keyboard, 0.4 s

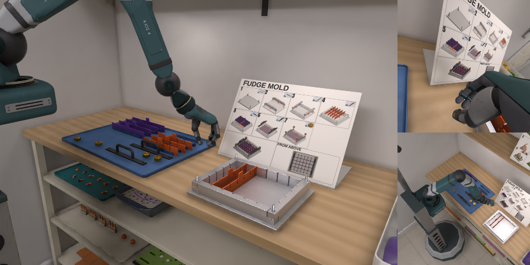R 20 369 980, 0 99 15, 100 0 2, 11, tips 15 34 124, 24 60 125, 6 61 125. Base. Camera 1309, 0 33 95, 100 0 0

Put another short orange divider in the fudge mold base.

> a47 f1 w78 k8 q20 z2 index 0 1 0
